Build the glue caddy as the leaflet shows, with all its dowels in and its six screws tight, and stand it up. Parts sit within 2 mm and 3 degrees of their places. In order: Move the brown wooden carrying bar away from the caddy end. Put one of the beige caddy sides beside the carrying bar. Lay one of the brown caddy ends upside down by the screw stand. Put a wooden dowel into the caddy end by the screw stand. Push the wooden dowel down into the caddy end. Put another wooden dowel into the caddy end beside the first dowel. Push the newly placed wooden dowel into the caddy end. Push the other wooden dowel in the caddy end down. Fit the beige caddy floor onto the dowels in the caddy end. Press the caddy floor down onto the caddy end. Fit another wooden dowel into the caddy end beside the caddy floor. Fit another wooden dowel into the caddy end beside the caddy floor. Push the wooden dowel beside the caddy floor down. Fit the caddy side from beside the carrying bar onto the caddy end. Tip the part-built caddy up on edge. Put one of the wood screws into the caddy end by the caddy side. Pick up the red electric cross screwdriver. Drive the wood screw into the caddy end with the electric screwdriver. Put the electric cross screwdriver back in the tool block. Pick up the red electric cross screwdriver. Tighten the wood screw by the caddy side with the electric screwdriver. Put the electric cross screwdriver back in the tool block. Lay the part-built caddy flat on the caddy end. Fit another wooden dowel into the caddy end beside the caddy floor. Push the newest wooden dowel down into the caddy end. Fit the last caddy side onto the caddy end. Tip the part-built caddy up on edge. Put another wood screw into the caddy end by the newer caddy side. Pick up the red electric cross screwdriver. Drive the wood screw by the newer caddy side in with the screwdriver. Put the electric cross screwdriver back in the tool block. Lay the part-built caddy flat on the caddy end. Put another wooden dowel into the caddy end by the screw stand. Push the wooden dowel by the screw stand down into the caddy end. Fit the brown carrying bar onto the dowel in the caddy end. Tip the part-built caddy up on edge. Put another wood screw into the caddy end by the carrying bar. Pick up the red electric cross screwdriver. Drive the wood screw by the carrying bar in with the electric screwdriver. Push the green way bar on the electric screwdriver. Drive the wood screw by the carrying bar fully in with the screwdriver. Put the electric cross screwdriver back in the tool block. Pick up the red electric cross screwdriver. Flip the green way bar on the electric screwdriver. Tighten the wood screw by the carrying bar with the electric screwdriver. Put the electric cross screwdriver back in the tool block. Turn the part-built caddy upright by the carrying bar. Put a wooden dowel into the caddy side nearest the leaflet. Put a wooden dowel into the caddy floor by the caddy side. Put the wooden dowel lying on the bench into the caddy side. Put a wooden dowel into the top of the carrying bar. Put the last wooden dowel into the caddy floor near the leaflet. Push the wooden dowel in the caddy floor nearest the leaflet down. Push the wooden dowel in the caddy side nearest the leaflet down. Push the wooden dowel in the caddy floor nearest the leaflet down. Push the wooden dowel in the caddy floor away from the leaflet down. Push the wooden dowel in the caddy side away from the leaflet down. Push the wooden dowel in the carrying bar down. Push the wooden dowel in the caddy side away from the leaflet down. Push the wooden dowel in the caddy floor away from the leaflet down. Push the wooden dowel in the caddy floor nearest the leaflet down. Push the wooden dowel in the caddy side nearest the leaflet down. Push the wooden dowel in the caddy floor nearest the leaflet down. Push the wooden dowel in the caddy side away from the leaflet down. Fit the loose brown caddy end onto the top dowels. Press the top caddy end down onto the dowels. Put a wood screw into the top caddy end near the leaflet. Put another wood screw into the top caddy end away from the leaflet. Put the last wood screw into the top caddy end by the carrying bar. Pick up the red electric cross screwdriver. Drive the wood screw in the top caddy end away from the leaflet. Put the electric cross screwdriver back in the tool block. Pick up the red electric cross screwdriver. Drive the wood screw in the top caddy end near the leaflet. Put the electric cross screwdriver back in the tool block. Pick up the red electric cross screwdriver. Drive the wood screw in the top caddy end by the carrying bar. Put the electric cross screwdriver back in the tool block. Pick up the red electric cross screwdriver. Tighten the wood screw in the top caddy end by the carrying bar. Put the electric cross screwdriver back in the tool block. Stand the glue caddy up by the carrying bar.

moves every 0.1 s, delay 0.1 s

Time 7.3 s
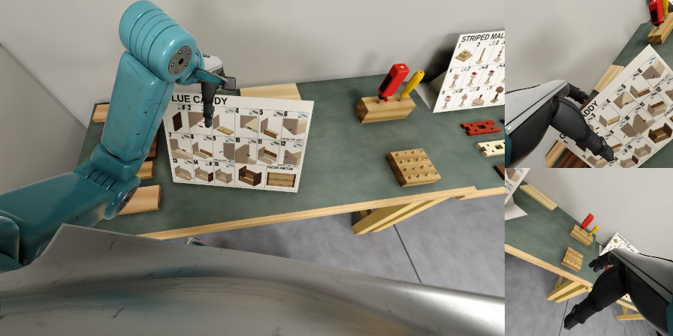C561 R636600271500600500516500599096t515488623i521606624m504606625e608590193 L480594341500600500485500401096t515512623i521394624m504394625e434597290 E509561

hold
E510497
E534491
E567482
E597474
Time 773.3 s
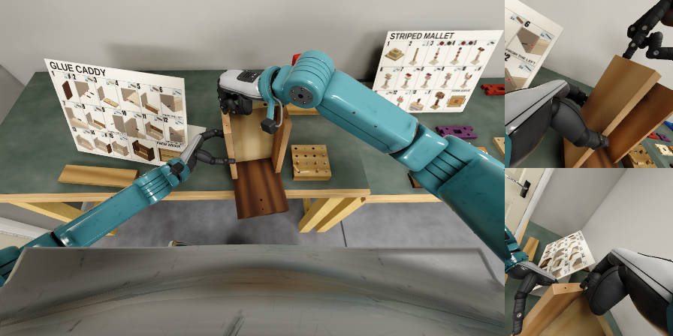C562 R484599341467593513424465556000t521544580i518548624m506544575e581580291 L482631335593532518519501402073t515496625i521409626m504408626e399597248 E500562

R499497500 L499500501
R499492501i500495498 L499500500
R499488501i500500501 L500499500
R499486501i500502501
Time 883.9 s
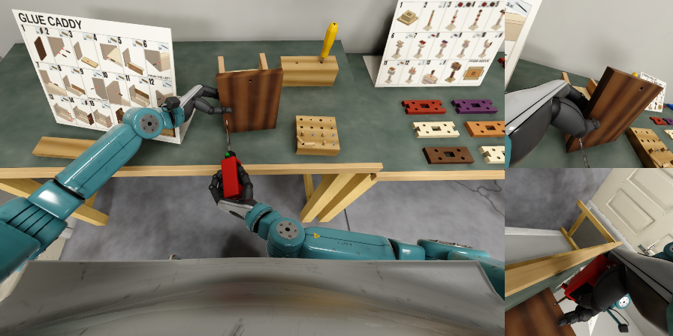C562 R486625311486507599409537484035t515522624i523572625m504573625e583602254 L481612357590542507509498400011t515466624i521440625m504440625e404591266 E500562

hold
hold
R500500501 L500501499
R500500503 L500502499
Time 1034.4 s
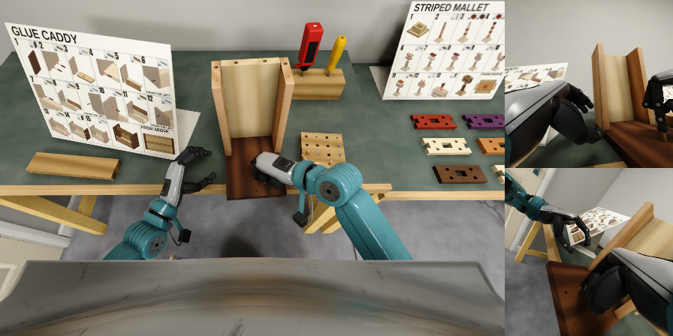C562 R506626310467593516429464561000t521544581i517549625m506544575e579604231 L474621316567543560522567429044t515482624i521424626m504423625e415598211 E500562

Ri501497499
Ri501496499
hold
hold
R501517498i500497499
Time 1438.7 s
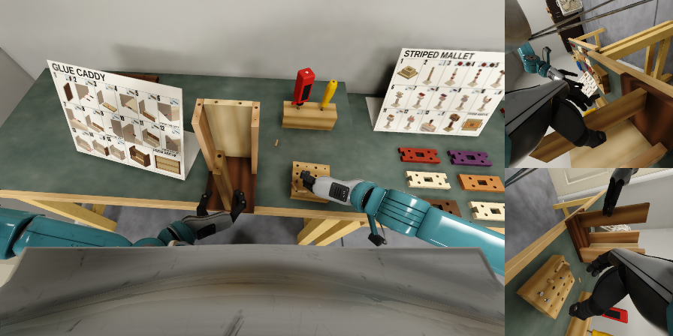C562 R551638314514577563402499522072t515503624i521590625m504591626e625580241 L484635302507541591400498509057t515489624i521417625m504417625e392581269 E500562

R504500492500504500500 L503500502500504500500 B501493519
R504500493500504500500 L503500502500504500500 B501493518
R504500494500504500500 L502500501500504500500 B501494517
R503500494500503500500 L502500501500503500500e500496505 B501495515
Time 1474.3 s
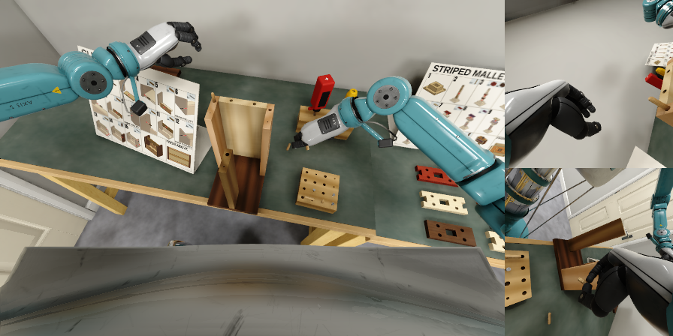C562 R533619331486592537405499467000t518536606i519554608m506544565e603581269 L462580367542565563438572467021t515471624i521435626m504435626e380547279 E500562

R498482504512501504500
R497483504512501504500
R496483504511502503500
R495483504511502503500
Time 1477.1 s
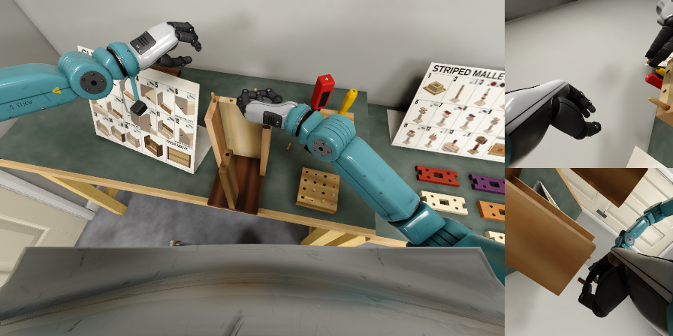C562 R499592349479514597402496480000t518536606i519554608m506544565e582599259 L462580367542565563438571467021t515471624i521435626m504435626e380547279 E500562

hold
hold
R500502499497500499500
R500504498495500497500
R500505499495500497500
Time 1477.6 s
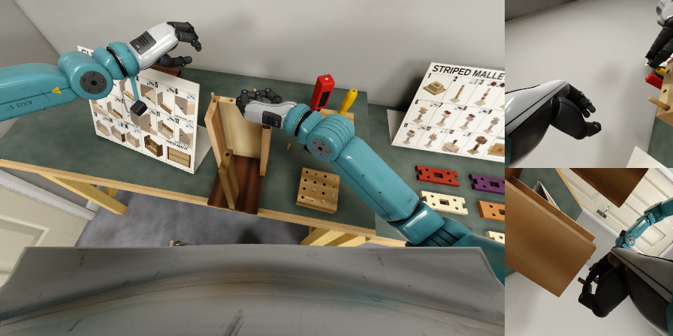C562 R499592349479515597402496480000t518536606i519554608m506544565e582599259 L462580367542565563438571467021t515471624i521435626m504435626e380547279 E500562

R499505499495500497500e495502501
R499504499496500498500e495502500
R499503499
hold
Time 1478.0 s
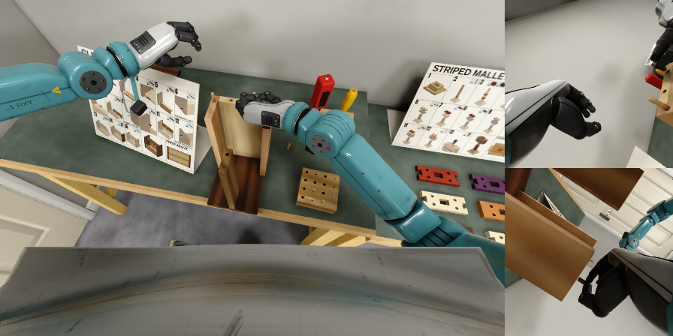C562 R498594348480523595402499480000t518536606i519554608m506544565e580600260 L462580367542565563438571467021t515471624i521435626m504435626e380547279 E500562

R499502500
hold
hold
hold
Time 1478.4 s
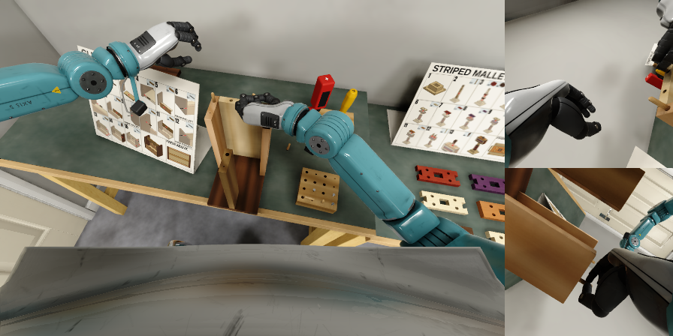C562 R498595348480523595402499480000t518536606i519554608m506544565e580600260 L462580367542565563438571467021t515471624i521435626m504435626e380547279 E500562

R501500500
R501501501
R501502501
R501503501
hold
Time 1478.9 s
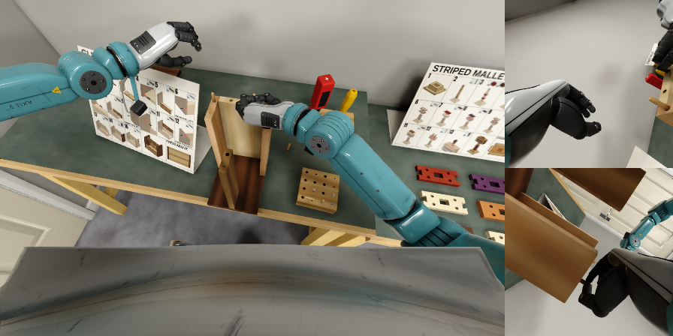C562 R498595349480523595402499480000t518536606i519554608m506544565e580600260 L462580367542565563438571467021t515471624i521435626m504435626e380547279 E500562

hold
hold
R499500499
hold
hold
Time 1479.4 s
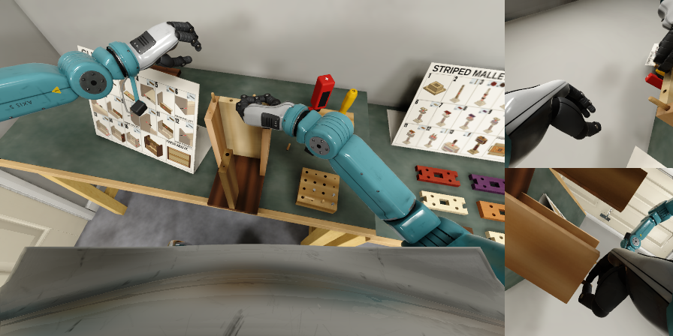C562 R498596348480523595402499480000t518536606i519554608m506544565e580600260 L462580367542565563438571467021t515471624i521435626m504435626e380547279 E500562

R501501500
R501502500
hold
R500502500
hold
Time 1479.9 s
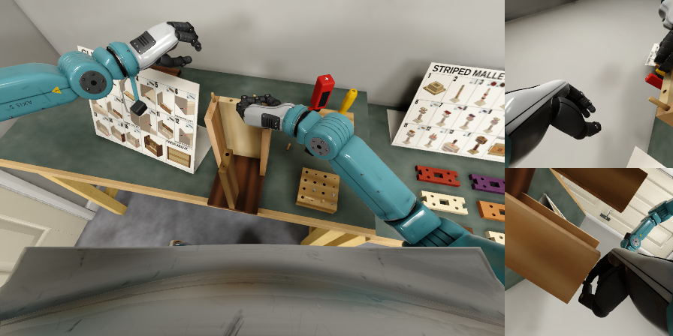C562 R499596348480523595402499480000t517536606i519554608m506544565e581600259 L462580367542565563438571467021t515471624i521435626m504435626e380547279 E500562

hold
R500502500
R499503499
R499504499
R500504500
hold
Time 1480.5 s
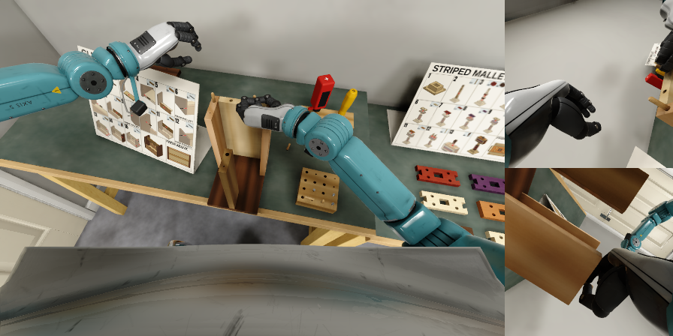C562 R499597348480523595402499480000t517536606i519554608m506544565e580600259 L462580367542565563438571467021t515471624i521435626m504435626e380547279 E500562

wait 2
R499502500t501502499i500498499
R499501499t500499500i500499500
Ri500501500
Rt500498500i500502500
Rt500498500i499503500
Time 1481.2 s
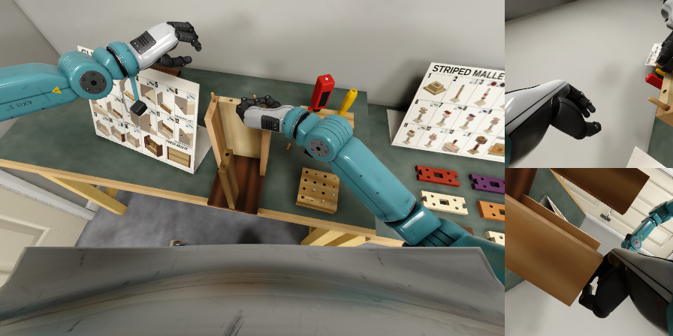C562 R498597348480523595402499480000t517535606i519554608m506544565e581600259 L462580367542565563438571467021t515471624i521435626m504435626e380547279 E500562

Rt500497500i499504500
Rt500495500i499509499m500499503
Rt500497500m500498504
Rt501499501m500499507
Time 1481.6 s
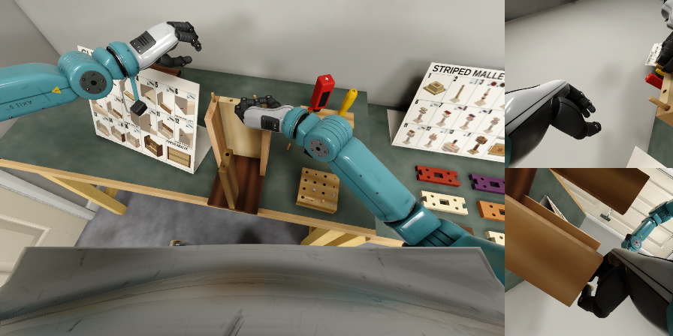C562 R498597348480523595402499480005t517531606i518559608m506544565e581600259 L462580367542565563438571467021t515471624i521435626m504435626e380547279 E500562

Rt501499500m500500506
Rt501499500m500501505
R499498500t500499500
R500497499
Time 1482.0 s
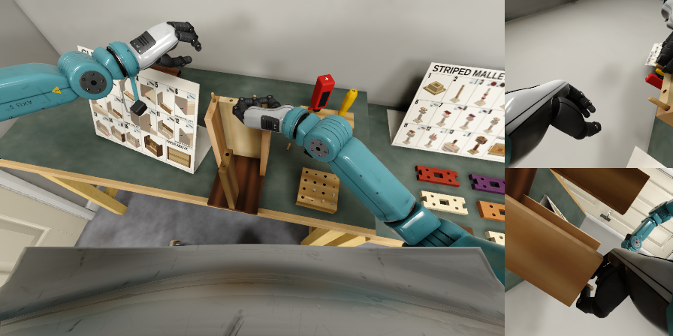C562 R498597348480523595402499480010t518529606i518565607m506543573e580600259 L462580367542565563438571467021t515471624i521435626m504435626e380547279 E500562

R500495497
R501493494
R502491492
R502494494
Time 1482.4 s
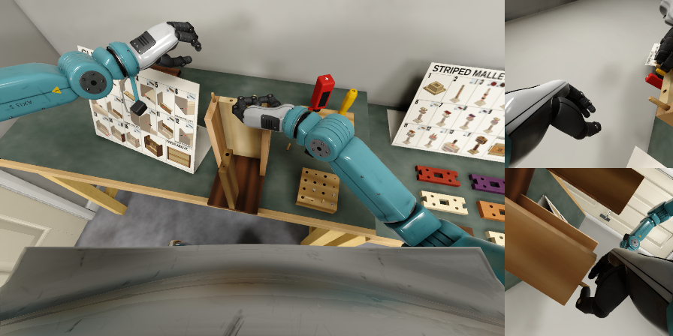C562 R499595346480523595402499480010t517529606i518565607m506544574e581600258 L462580367542565563438571467021t515471624i521435626m504435626e380547279 E500562

hold
hold
hold
hold
R503496495
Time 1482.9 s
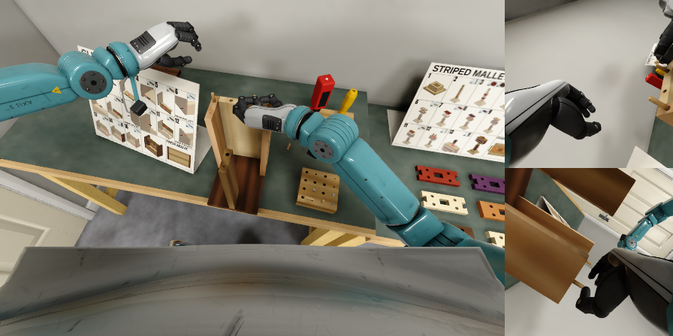C562 R499594345480523595402499480010t517529606i518565607m506544574e581600257 L462580367542565563438571467021t515471624i521435626m504435626e380547279 E500562

R508491491499500500500
R515489489498500500500
R520489489496501500500
R525492493492503501500e513497493
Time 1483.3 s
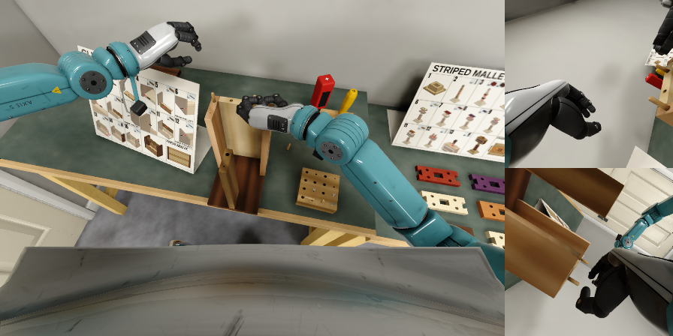C562 R504590341480525595402498480010t517529606i518565607m506544574e586599255 L462580367542565563438572467021t515471624i521435626m504435626e380547279 E500562

R529496498489504502500
R531499501488505502500
R532501502487505502500
R531503501486505502500
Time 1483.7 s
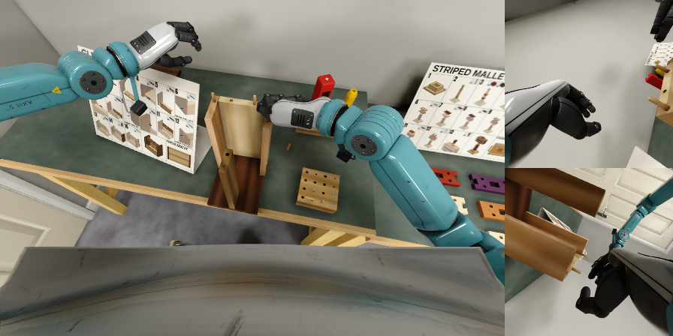C562 R516589340485540591401493487010t517529606i518565607m506544574e593596254 L462580367542565563438572467021t515471624i521435626m504435626e380547279 E500562

R529505501487505501500
R523507503487505501500e508495501
R516509506487505502500
R510513508486505502500
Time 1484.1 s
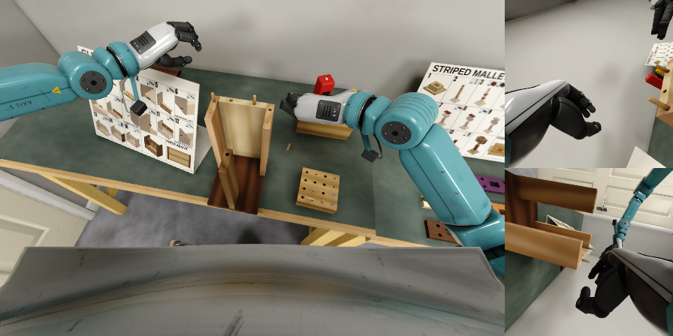C562 R528592341490557582401489496010t517529606i518565607m506544574e598593254 L462580367542565563438572467021t515471624i521435626m504435626e380547279 E500562

R507515509486505502500
R506516510487506502500
R506516510487506502500
R506515511487505501500
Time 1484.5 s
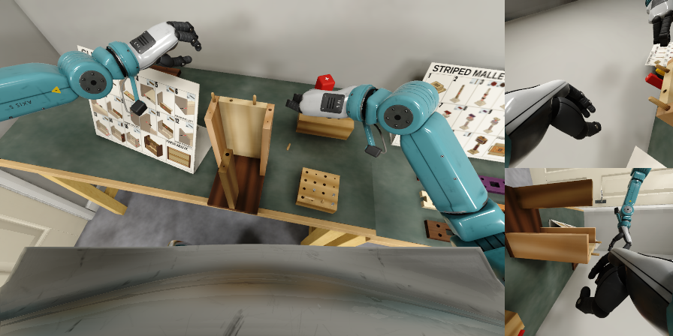C562 R531598344494570571401486505010t517529606i518565607m506544574e596593257 L462580367542565563438571467021t515471624i521435626m504435626e380547279 E500562

R505515511486505501500
R504516510486505502500
R504516509487505502500
R504516508487505502500
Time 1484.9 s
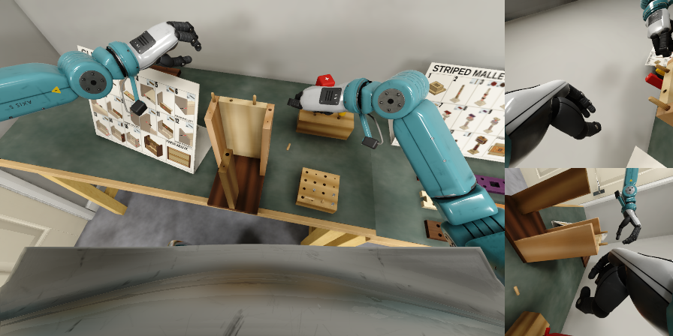C562 R533607348497584554402486517010t517529606i518565607m506544574e593592264 L462580367542565563438571467021t515471624i521435626m504435626e380547279 E500562

R504516508487505502500
R504518509487505502500
R504520510487505502500
R502523511488504501500
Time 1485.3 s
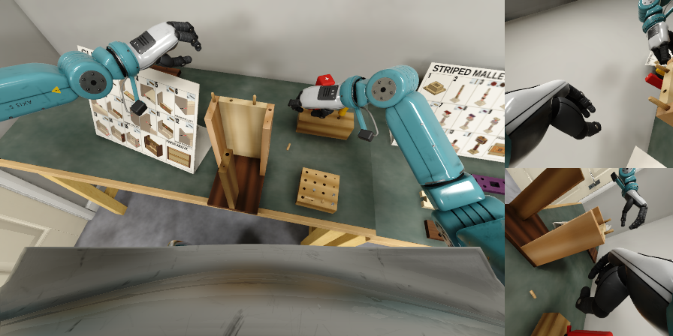C562 R535613351497592539404487525010t517529606i518565607m506544574e590591268 L462580367542565563438571467021t515471624i521435626m504435626e380547279 E500562

R499527510490504501500t500501500
R497529509491504501500
R496530508491504501500
R496531508491504501500
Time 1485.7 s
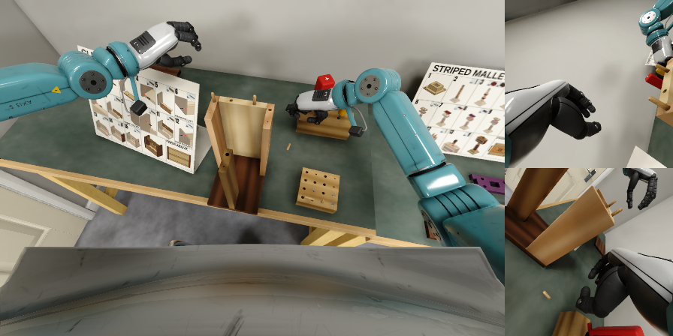C562 R535626355497598521407490534009t517529606i518565607m506544574e583590274 L462580367542565563438571467021t515471624i521435626m504435626e380547279 E500562

R496532508491503501500
R496532508491503501500
R495530509491504501500
R496526508492503501500
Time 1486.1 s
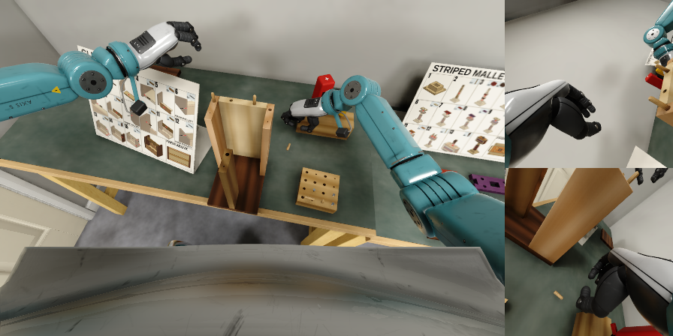C562 R533639357496600509408493539009t517530606i518565607m506544574e578589278 L462580367542565563438571467021t515471624i521435626m504435626e380547279 E500562

R497521506494502501500
R498515503496502500500
R499509502498502500500
hold
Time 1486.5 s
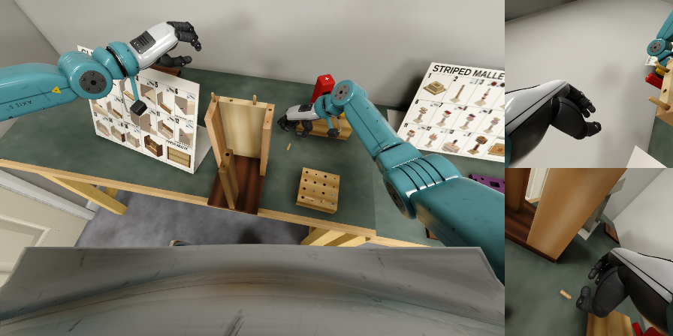C562 R532648359495600499410496543009t517530606i518565607m506544574e570586284 L462580367542565563438571467021t515471624i521435626m504435626e380547279 E500562

R500501500
hold
hold
hold
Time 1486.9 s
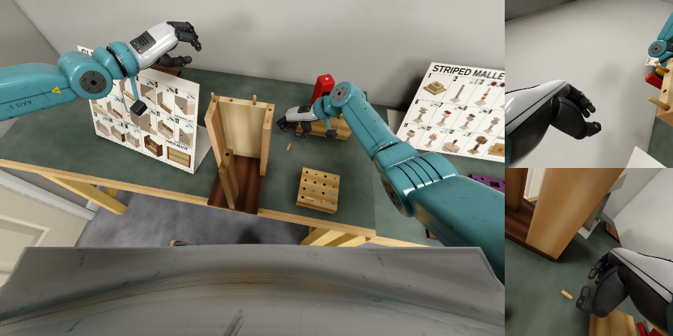C562 R531649360495600499410496544009t517530606i518565607m506544574e570586285 L462580367542565563438571467021t515471624i521435626m504435626e380547279 E500562

R500504501e496502501 L500499500
R500509501e495508501 Le498502500
R499512501e497515500 Le497506500
R500515500e499519500 Le496510500
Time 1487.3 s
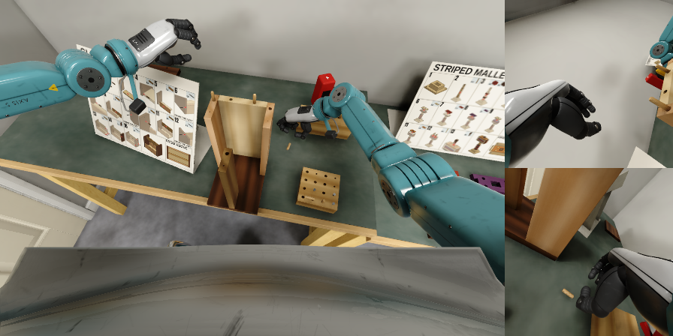C563 R533653360495600499410496544009t517530606i518565607m506544574e569589285 L463581367542565563438571467021t515471624i521435626m504435626e380549280 E500562

R500516500e500521500 Le496509500
R500517500e500521500 Le496505501
R500516500e500520500 L500500500e497502502
R500511500e500516500 Le498501502
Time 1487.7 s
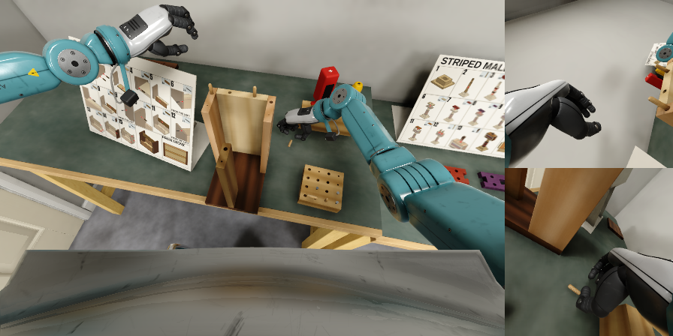C562 R535651360495600499410496543009t517530606i518565607m506544574e573589285 L466571367541565564438571467021t515471624i521435626m504435626e382542280 E500562

R500507500e500510500 L500501500
Re500504500
R500500500 L500500500
hold
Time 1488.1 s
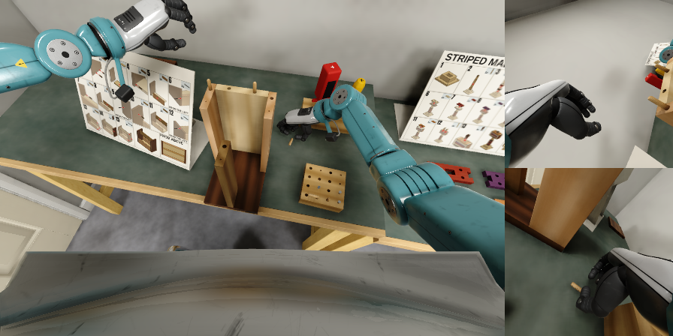C562 R536652364495600499410496543009t517530606i518565607m506544574e574591289 L467570371542565564438572467021t515471624i521435626m504435626e383542284 E500562

hold
R500501500
R500504500500499500500
R500506500500498500500
R500508500
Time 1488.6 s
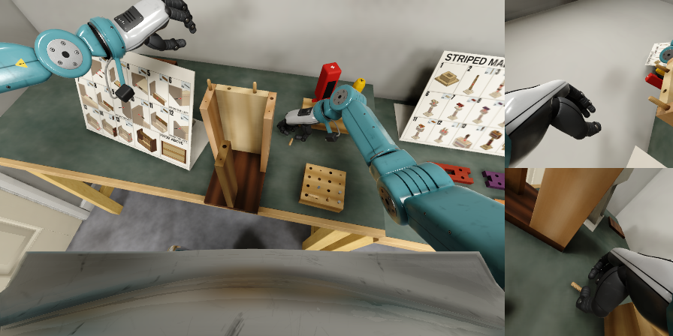C562 R537652364495600499410496543009t517530606i518565607m506544574e574590289 L467570372542565564438571467021t515471624i521435626m504435626e383542284 E500562

R500509500
R500509499
R500507499
R501506500
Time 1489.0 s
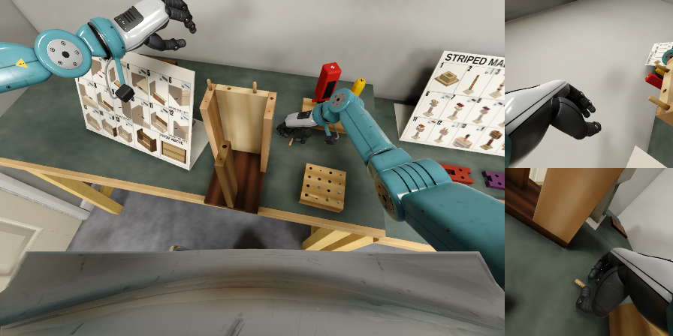C562 R537656364495600499409496542009t517530606i518565607m506544574e572590291 L467570372542565564438571467021t515471624i521435626m504435626e383542284 E500562

R501504500
hold
hold
R500502500
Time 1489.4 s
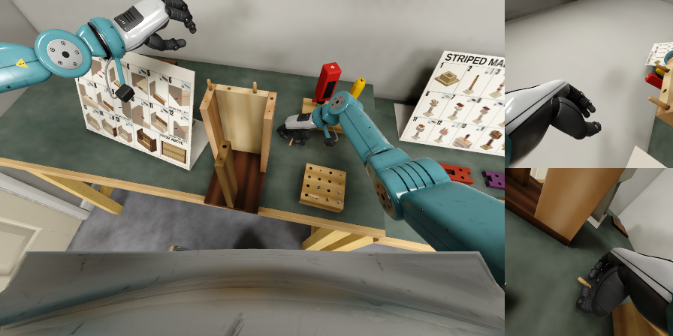C562 R537658364495600499409496542009t517530606i518565607m506544574e572589291 L467570372542565564438571467021t515471624i521435626m504435626e383542284 E500562

R500504500
R500504500
R501504500
R501504500
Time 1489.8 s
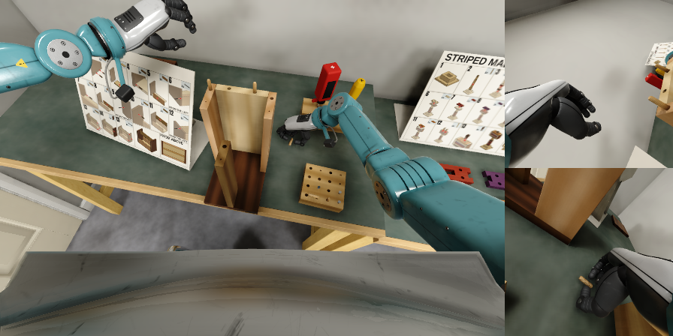C562 R537659364495600499409496542009t518530606i518565607m506544574e571589291 L467570372542565564438571467021t515471624i521435626m504435626e383542284 E500562

R500505500 L500500500
hold
R500505499
Ri500499501
Ri500499500
Rt499502500i500497499m500500498
Rt500503500m500500497
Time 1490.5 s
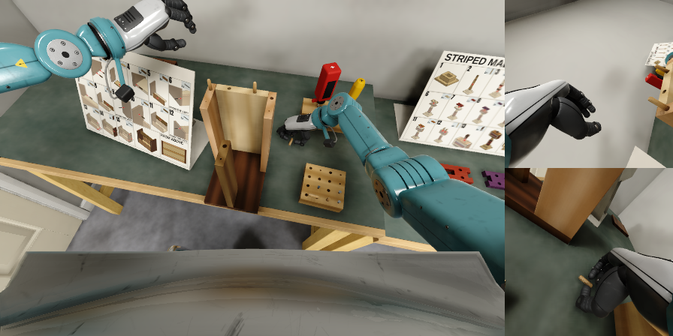C562 R537659365495600499409496542008t518530605i518564607m506544574e571589292 L467570372542565564438572467021t515471624i521435626m504435626e383542284 E500562

Rm500500497
R500503498i500499500m500500497
R500502498i500499500m500500497
R500501499t500502501i500498500m500500497
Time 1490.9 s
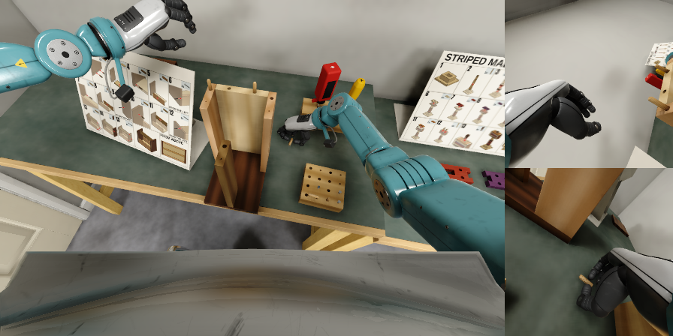C562 R537659365495600499409496542005t518533604i518562606m506544570e571589292 L467570372542565564438572467021t515471624i521435626m504435626e383542284 E500562

Rm500500497
Rt500502500i500498500m500500497
Rt500502500i500498500
Rt500502500m500501498
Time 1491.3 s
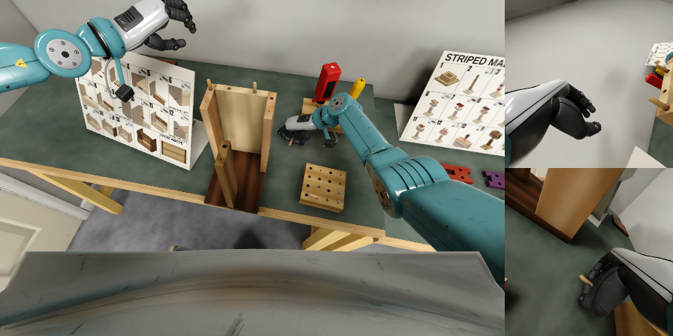C562 R537659364495600499409496542001t518535605i518559606m506544565e571589292 L467570371542565564438571467021t515471624i521435626m504435626e383542284 E500562

hold
Rt500502500i500499500
hold
Ri500499500
Ri500498500
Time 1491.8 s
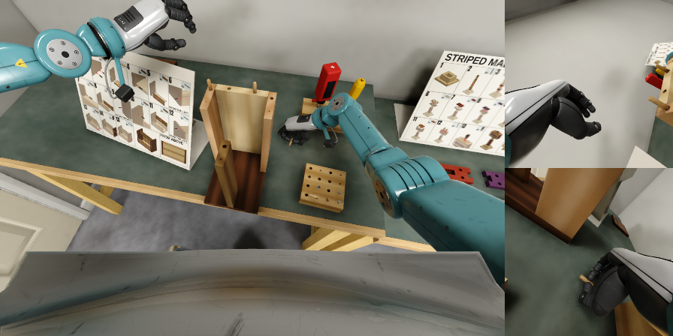C562 R537659364495600499409496542000t518537604i519558606m506545564e571589292 L467570371542565564438571467021t515471624i521435626m504435626e383542284 E500562

Rt500501500
hold
Rt500502500
hold
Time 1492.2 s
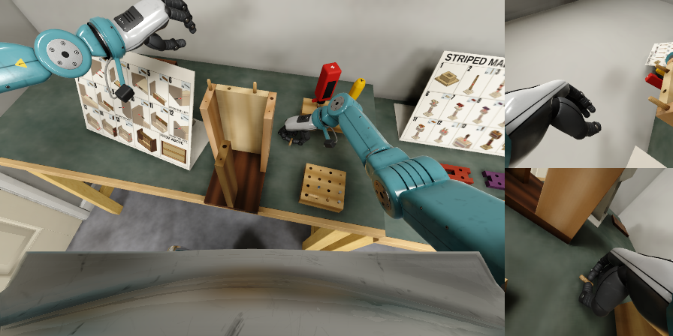C562 R537659364495600499409496542000t518537605i519557606m506545564e571589292 L467570371542565564438571467021t515471624i521435626m504435626e383542284 E500562

hold
Ri500498500
hold
hold
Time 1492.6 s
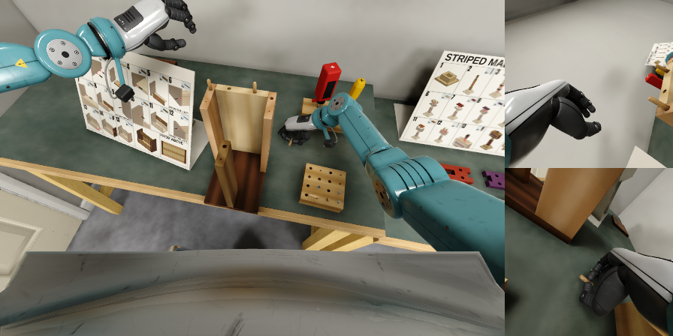C562 R537659364495600499409496542000t518538605i519557607m506545564e571589292 L467570371542565564438571467021t515471624i521435626m504435626e383542284 E500562

hold
Rt500502500
hold
hold
R500500499i500498499
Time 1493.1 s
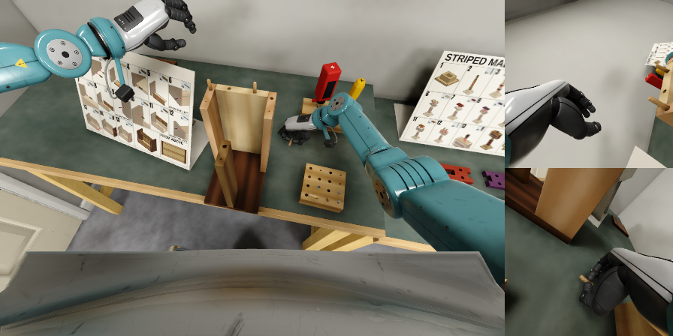C562 R537659364494600499409495542000t518538605i519557607m506545564e571589292 L467570371542565564438572467021t515471624i521435626m504435626e383542284 E500562

R500499499
R500498500
R500497501
R500496501i500497499
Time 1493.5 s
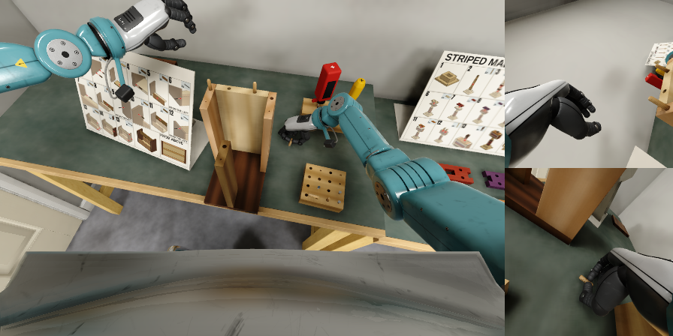C562 R537659364495600499409496542000t518538605i519557607m506545564e572589291 L467570371542565563438571467021t515471624i521435626m504435626e383542284 E500562

R500496500
R500496500
R500497500t501503499
R499498500
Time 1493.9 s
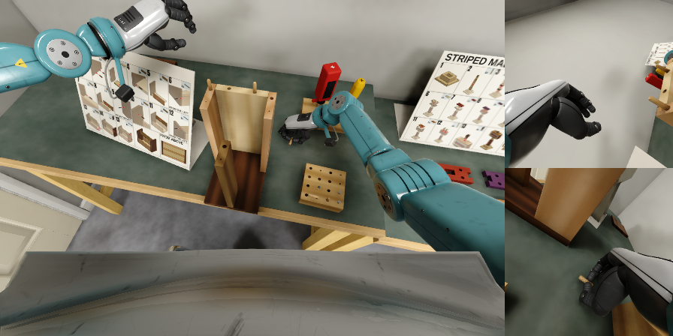C562 R537657364495600499409496542000t518538606i519556607m506545564e572590291 L467570371542565564438571467021t515471624i521435626m504435626e383542284 E500562

hold
hold
hold
hold
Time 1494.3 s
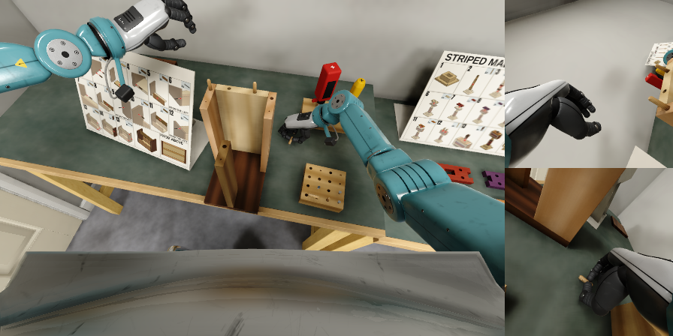C562 R537657364495600499409496542000t518539606i519556607m506545564e572590290 L467570371542565564438571467021t515471624i521435626m504435626e383542284 E500562

R501494500
R502487500
R502480499501499500500
R501475497502499500500
